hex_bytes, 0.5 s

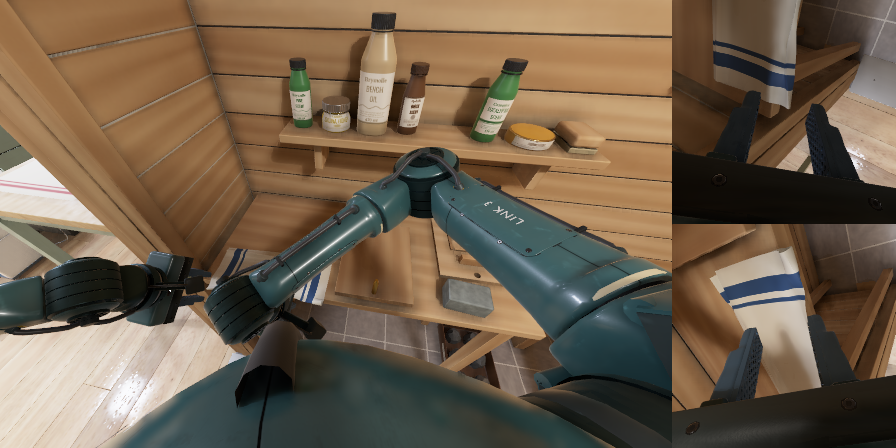R -88 440 229, 12 84 53, -27 54 -80, 39. L -282 435 242, 9 86 50, -18 51 -84, 39. Base. Head -12 46. Camera 513, 0 72 70, 100 0 0

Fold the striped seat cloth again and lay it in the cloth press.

77673579B66B89CB55A5C5E18DF65452684E8D9A5B800800800800800
